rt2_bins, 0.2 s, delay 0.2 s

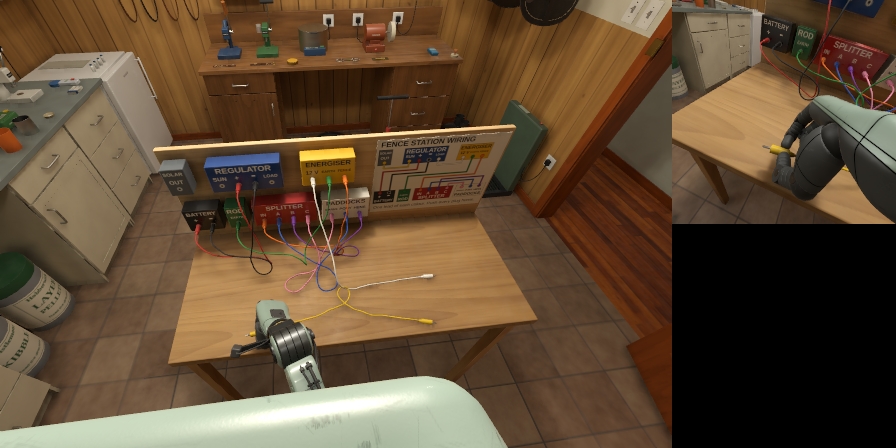R -128 422 48, -37 -1 -93, -4 100 0, 0, tips 22 42 128, 25 67 131, 8 54 76, -14 52 68. Base. Head 83 48. Camera 39 78 847, 8 66 -74, 99 -12 0

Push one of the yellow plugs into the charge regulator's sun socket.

0 111 122 130 126 127 129 255 128 128 127 128 128 128 128 128 128 128 128 128 128 128 128 128 128
